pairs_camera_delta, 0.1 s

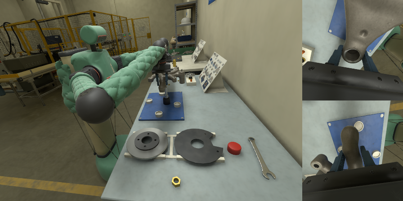R 71 -109 861, 12 88 46, -99 7 13, 43. L 115 -241 1118, 12 89 44, -99 15 -2, 51. Base. Camera 535, -12 -88 -45

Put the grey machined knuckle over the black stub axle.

R: position x=-25 y=-2 z=+6 rotation rx=-0.8 ry=+0.3 rz=-0.3 grip=-10 | L: position x=-23 y=-1 z=+8 rotation rx=+0.4 ry=+1.5 rz=+0.3 grip=-10 | base forward=+0 left=+0 turn_left=+0.0
